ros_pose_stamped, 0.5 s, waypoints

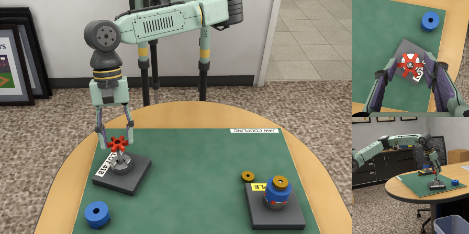R 830 -66 145, 34 9 -93, 25 -97 0, 51. Base. Camera 1368 136 674, -76 -8 -64, -9 100 -1
pose: {position: {x: 0.8297, y: -0.0658, z: 0.1453}, orientation: {x: -0.975, y: -0.126, z: -0.180, w: 0.025}}
gripper: {position: 0.0514}
base: {forward: 0.0000, left: 0.0000, turn_left: 0.000}

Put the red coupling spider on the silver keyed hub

pose: {position: {x: 0.8297, y: -0.0660, z: 0.1223}, orientation: {x: -0.975, y: -0.128, z: -0.180, w: 0.025}}
gripper: {position: 0.0410}
